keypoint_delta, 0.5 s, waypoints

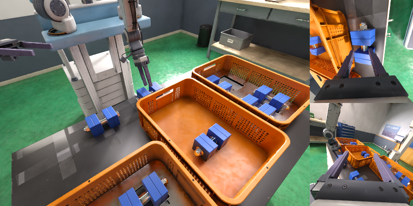R -392 195 481, 100 7 -5, -3 -18 -98, 80. L -52 455 630, 25 90 -34, -53 43 73, 46. Camera 551, -2 69 73, 100 3 0

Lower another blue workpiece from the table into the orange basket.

R500500500 L509562487500501500500501500
